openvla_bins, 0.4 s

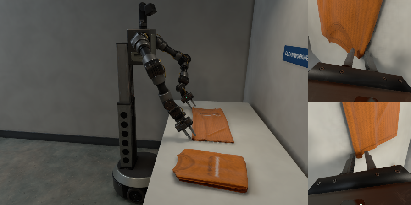R 250 220 1488, 58 80 16, 80 -52 -28, 30. L 359 36 2076, 57 80 16, -81 52 28, 30. Base. Camera 684, -1 -96 -30

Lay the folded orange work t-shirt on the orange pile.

115 110 125 129 128 129 88 115 110 125 128 128 128 87 128 128 128
